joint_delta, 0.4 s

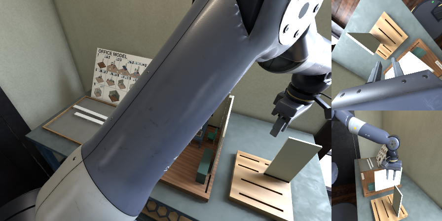R joints 36 53 55 0 72 88, 535 -341 273, 0 1 -100, -82 57 0, 30. Torso joints 595. Base. Camera 62 -156 660, 71 28 -65, 37 -93 1

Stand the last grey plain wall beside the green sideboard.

R532551399498548294500 B500500500
